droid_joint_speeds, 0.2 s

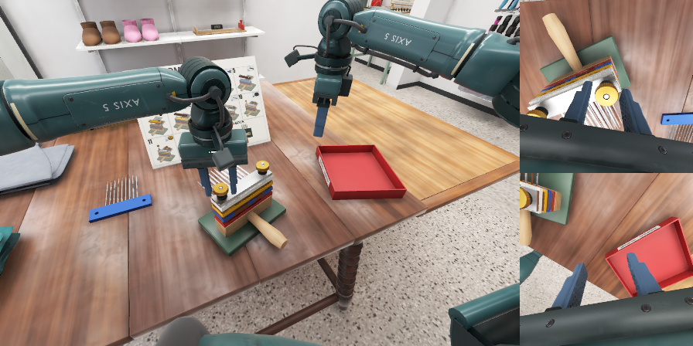R joints 104 45 -94 77 -82 97 -25, 540 -294 217, 1 0 -100, 84 -54 0, 55. L joints 99 6 -94 82 -81 88 -114, 454 -41 159, 0 0 -100, 16 99 0, 39. Torso joints 329. Base. Camera 110 -23 488, 73 -21 -65, -28 -96 0

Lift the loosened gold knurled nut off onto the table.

[0.01, 0.00, -0.01, 0.00, 0.01, 0.00, 1.20, 0.50, -0.09, 0.00, 0.11, -0.01, -0.10, 0.09, -2.22, 0.65, 0.000, 0.000, 0.000, 0.00]
